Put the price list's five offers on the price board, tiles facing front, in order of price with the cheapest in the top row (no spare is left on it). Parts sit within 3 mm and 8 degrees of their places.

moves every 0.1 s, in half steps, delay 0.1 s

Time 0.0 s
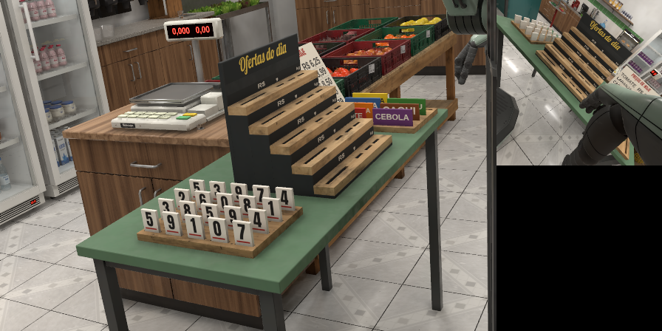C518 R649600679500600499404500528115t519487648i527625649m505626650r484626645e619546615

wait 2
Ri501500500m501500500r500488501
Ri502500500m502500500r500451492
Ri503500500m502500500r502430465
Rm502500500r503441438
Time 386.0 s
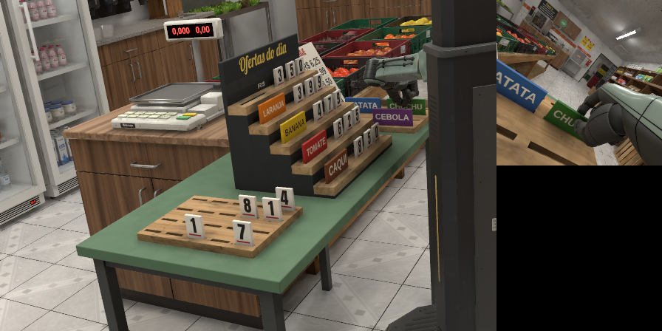C518 R612636767525591532558459571000t524566641i528588652m507540610r487545571e619571651

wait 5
Rt499506497i499496499
Rt500508495i500496500
Rt500510494
Rt500510494
hold
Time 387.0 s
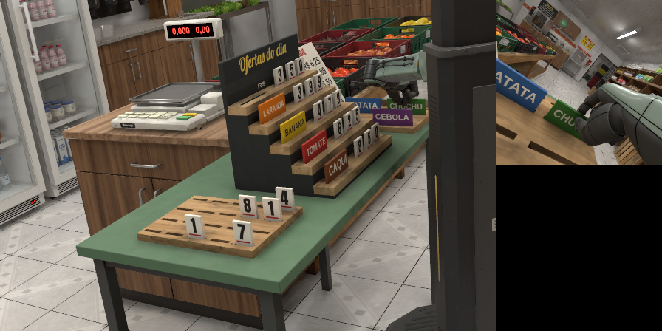C518 R612637767525591532558460571000t525570639i529590652m507541610r487545571e619571651

Rt499507497
Rt498505498
hold
hold
R500498500
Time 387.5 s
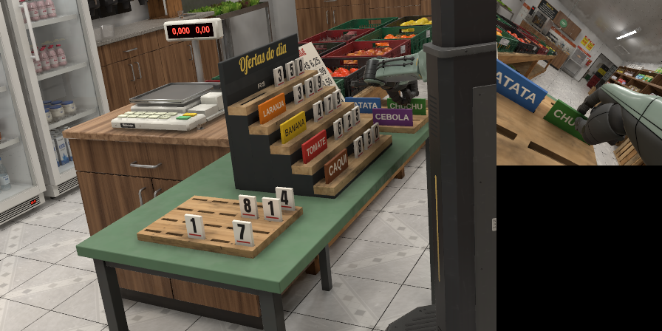C518 R612636767525591532558460571000t525570639i529590652m507541610r487545571e619571651

R500496500
R500494500
R500490500
R500488500
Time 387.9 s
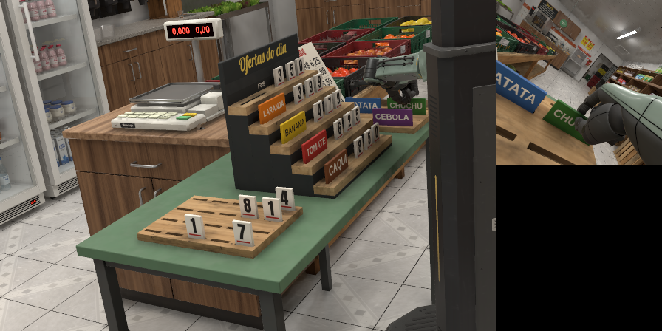C518 R612635767525591532558460571000t525570639i529590652m507541610r487545571e620571651

R500488500
R500486502
R500484502
R500486500
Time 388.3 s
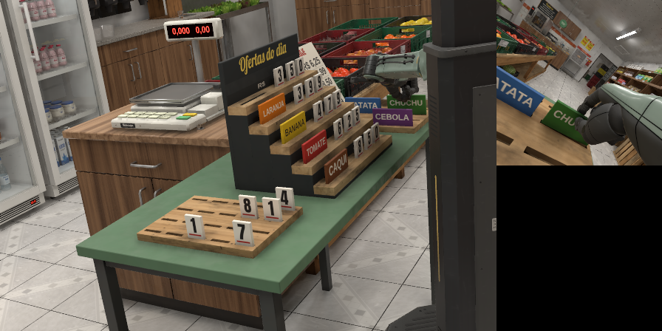C518 R612633767525591532558460571000t525570639i529590652m507541610r487545571e620571650

R500490500
R500492500
hold
R500498500
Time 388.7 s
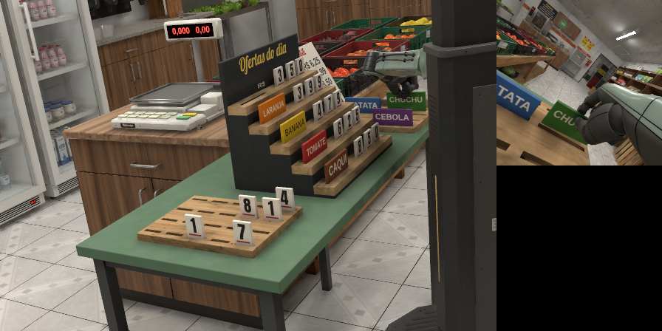C518 R612630767525591532558459571000t525570639i529590652m507541610r487545571e620571650

hold
hold
R498492500
R498486498500498500500
R498480498
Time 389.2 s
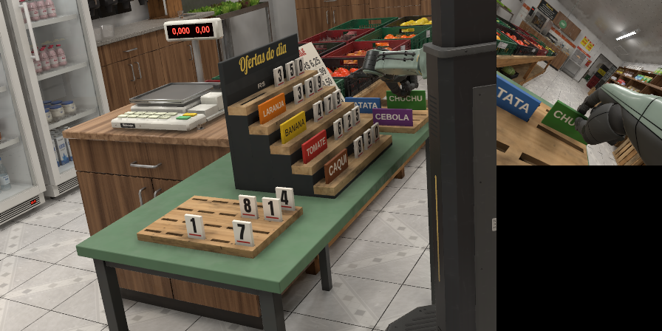C518 R612629767525591532558460571000t525570639i529590652m507541610r487545571e620571649

R498476496500498500500
R491470493500498500500
R487468489500496500500
R480464484500496500500
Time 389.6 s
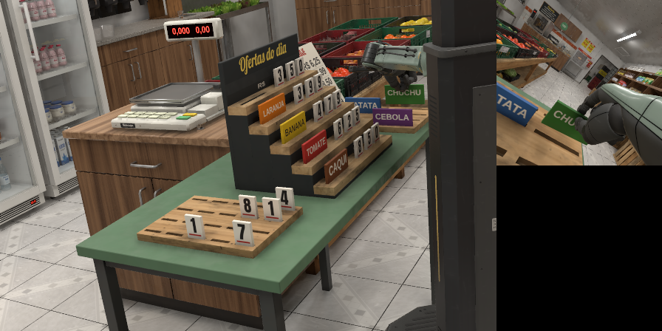C518 R610623766524591532556460572000t525570639i529590652m507541610r487545571e622571647

R474462481498496500500
R467460475498496500500
R463460472498496498500
R459460470498494498500
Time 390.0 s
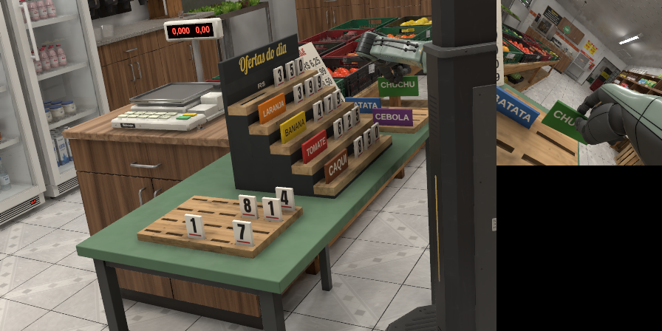C518 R603614760524592532554460574000t525570639i529590652m507541610r487545571e624570645

R455458468498494500500
R450456467498492500500
R448456465498492500500
R450458463498492500500
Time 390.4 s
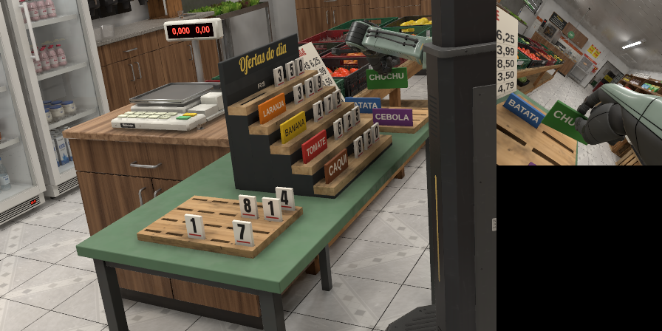C518 R593604753522592533549460577000t525570639i529590652m507541610r487545571e626570646

R450458463498490500500
R452458465498488500500
R454456464498486500500
R454454464498486500500
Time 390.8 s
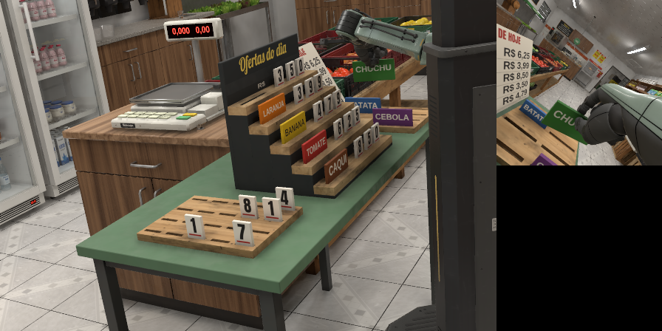C518 R582595745519592534542461582000t525570639i529590652m507541610r487545571e628570647

R454452464498484502500
R454454462498482502500
R456456462498480500500
R456458462498478500500
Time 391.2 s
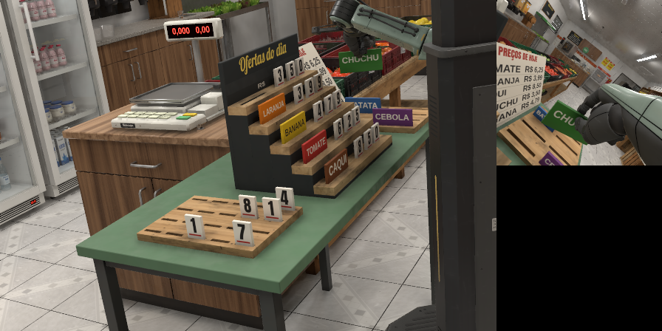C518 R572584737514592536531461587000t525570639i529590652m507541610r487545571e629570648

R454462462498476502500
R452464461498474502500
R449466457498474500500
R451472453500474500500
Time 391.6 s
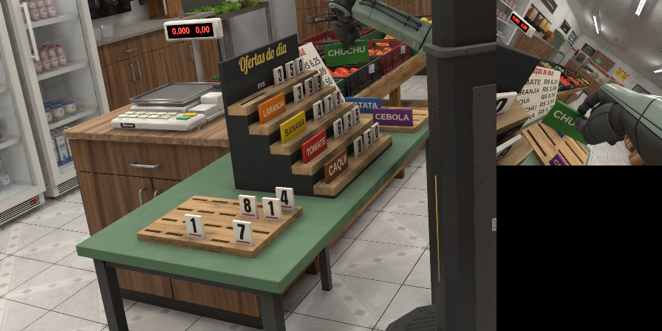C518 R561576728507592537515462591000t525570639i529590652m507541610r487545571e629570650

R455478452500474502500
R457484452498472502500
R457488452498472500500
R453492451498474500500
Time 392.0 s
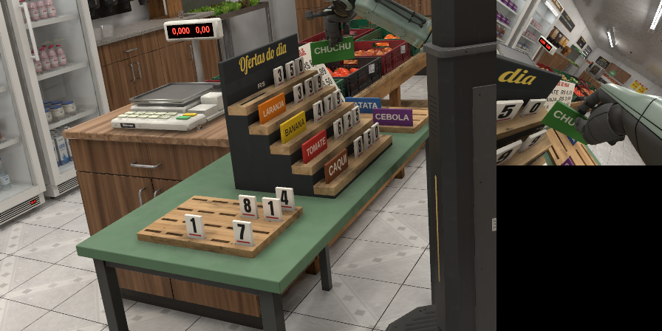C518 R551572717499592538496462592000t525570639i529590652m507541610r487545571e631570652

R451496449498474500500
R451500449498472500500
R451502449498472502500
R451502449498474502500
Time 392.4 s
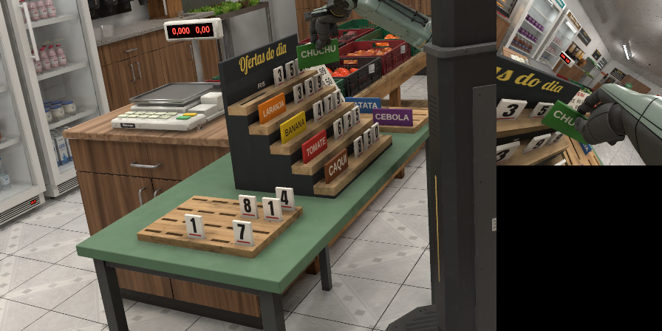C518 R540572706491593537478462590000t525570639i529590652m507541610r487545571e631570654

R448502447498474500500
R448502447498474500500
R447502449498474500500
R447502451498476500500
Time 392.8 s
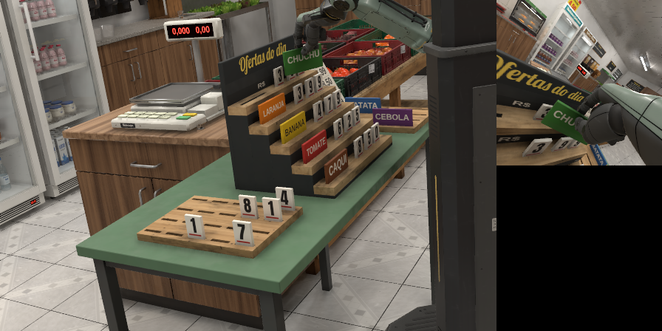C518 R528572694485593534461463584000t525570639i529590652m507541610r487545571e628570655

R447504451498478500500
R447504451498478502500
R447506451498478502500
R449506451498480500500
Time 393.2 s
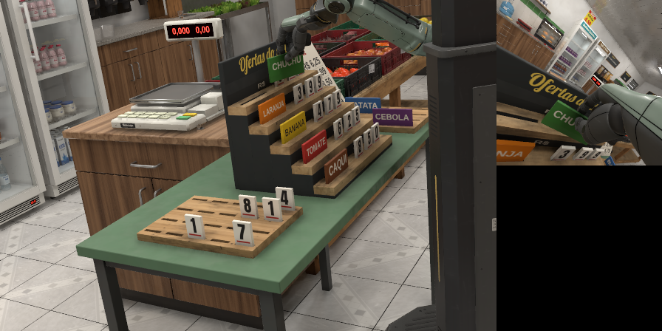C518 R517573683480593530448463577000t525570639i529590652m507541610r487545571e623571655

R449506453498482500500
R452506459498482500500
R456504462500484502500
R463504468500486502500
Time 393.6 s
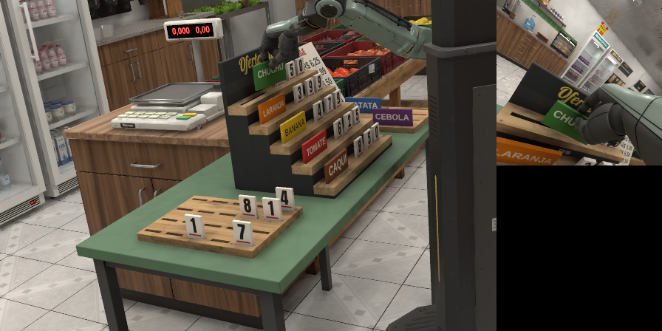C518 R506575673476593528438464570000t525570639i529590652m507541610r487545571e616571654

R467504471498488500500
R471506477498488500500
R476508482500490502500
R481506488500492502500
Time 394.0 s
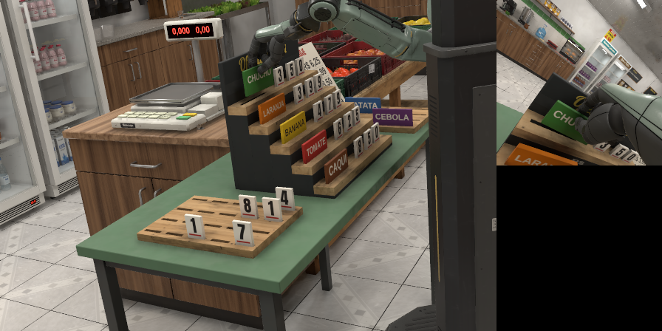C518 R499576668474593525433464564000t525570639i529590652m507541610r487545571e613571653

R487506493498492500500
R492506497498494500500
R494506499500496500500
R496502500500496502500
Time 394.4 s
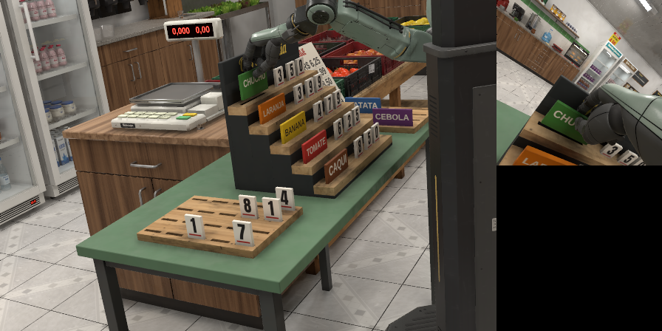C518 R497578667473593524430464561000t525570639i529590652m507541610r487545571e613571653

R500500500
R502500500500500500500
hold
hold
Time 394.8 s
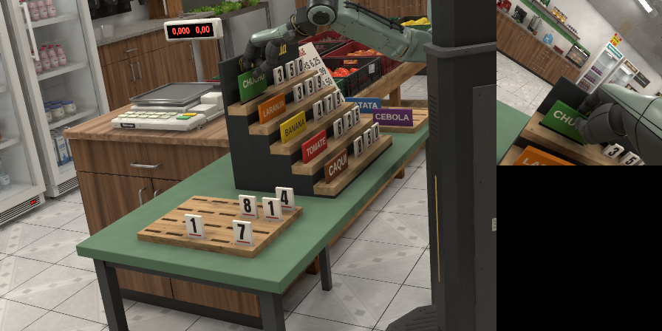C518 R497578667472593523429464561000t525570639i529590652m507541610r487545571e613571654

R498502500
R498504500
R496506500
R496508500502502502500
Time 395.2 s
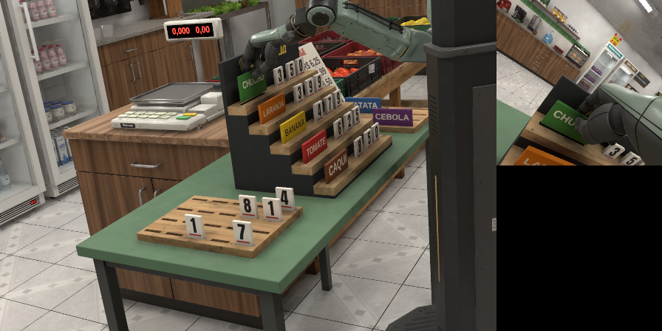C518 R496579667472593523429464561000t525570639i529590652m507541610r487545571e613571653

R496506500
R496504500
hold
hold
